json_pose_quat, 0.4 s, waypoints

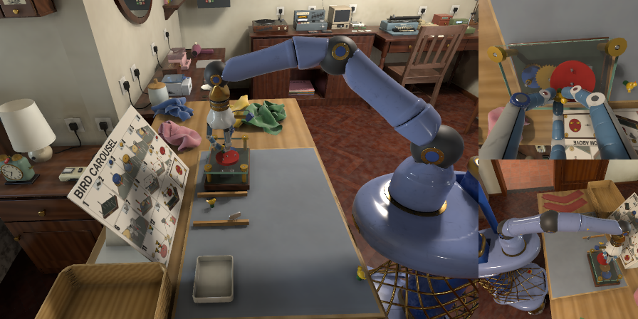R 609 -216 118, -1 -7 -100, 59 80 -6, 12, tips 0 -13 146, 13 7 146, -13 7 146. Base. Camera 557 602 648, 0 -81 -58, -100 2 -3
{"arm": {"position": [0.609, -0.216, 0.118], "rotation": [0.004, 0.313, 0.949, -0.035], "gripper": 0.012, "thumb": [0.000, -0.013, 0.146], "index": [0.013, 0.007, 0.146], "middle": [-0.013, 0.007, 0.146]}, "base": [0.000, 0.000, 0.000]}

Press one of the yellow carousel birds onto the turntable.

{"arm": {"position": [0.609, -0.216, 0.117], "rotation": [0.003, 0.313, 0.949, -0.035], "gripper": 0.021, "thumb": [0.000, -0.019, 0.146], "index": [0.018, 0.010, 0.147], "middle": [-0.018, 0.010, 0.147]}, "base": [0.000, 0.001, 0.000]}
